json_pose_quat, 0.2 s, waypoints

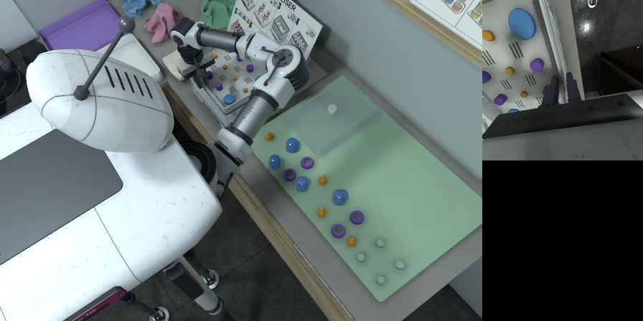R 469 428 185, 2 -1 -100, -100 1 -2, 15. Base. Camera 175 -487 1261, 19 47 -86, 83 -55 -12
{"arm": {"position": [0.469, 0.428, 0.185], "rotation": [0.005, -0.703, 0.711, -0.009], "gripper": 0.015}, "base": [0.000, 0.000, 0.000]}

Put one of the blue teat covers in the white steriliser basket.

{"arm": {"position": [0.476, 0.399, 0.208], "rotation": [0.004, -0.692, 0.722, -0.007], "gripper": 0.053}}
